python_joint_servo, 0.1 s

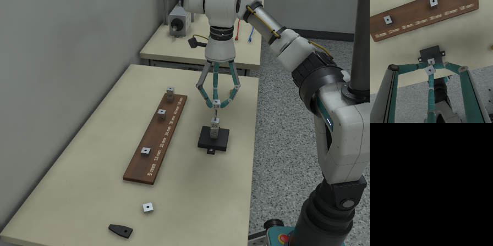R joints 138 46 -92 117 -58 99 40, 396 -114 149, 0 1 -100, -84 -54 0, 21, tips 0 -20 199, 11 6 198, -15 8 199. Torso joints 179. Base. Camera 475 655 667, 1 -79 -61, -100 -2 0
arm.servo_j([2.412, 0.802, -1.606, 2.043, -1.010, 1.727, 0.704])
arm.gripper.move(0.021)
arm.move_thumb(0.000, -0.020, 0.199)
arm.move_index(0.011, 0.006, 0.198)
arm.move_middle(-0.015, 0.008, 0.199)
torso.move(0.179)
base.move(0.000, 0.000, 0.000)

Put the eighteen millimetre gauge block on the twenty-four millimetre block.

arm.servo_j([2.424, 0.838, -1.617, 2.061, -0.999, 1.702, 0.832])
arm.gripper.move(0.006)
arm.move_thumb(0.000, -0.010, 0.196)
arm.move_index(0.004, 0.003, 0.196)
arm.move_middle(-0.003, -0.004, 0.194)
